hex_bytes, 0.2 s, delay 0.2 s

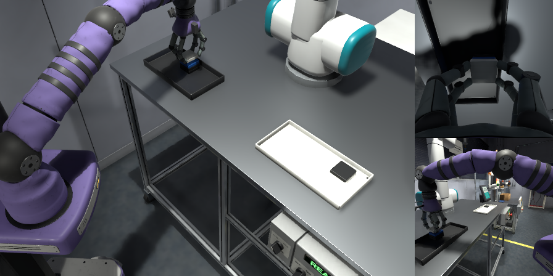R -89 796 1164, 0 100 0, 75 0 66, 44, tips 18 -30 146, 18 30 146, -18 30 146, -18 -31 146. Camera 860, -2 72 69, 100 3 0

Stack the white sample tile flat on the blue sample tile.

7FC7F7814800800800C48800800800800800800800800800800800800
